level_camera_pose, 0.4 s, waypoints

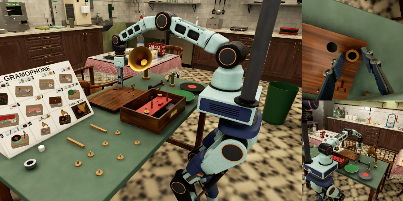R -189 473 1279, 0 100 0, 0 0 100, 48. Base. Camera 530, 1 42 91, 100 -3 0
R453618570500600500500500600048 B500500500

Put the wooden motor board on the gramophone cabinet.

R452620570500600500500500600044
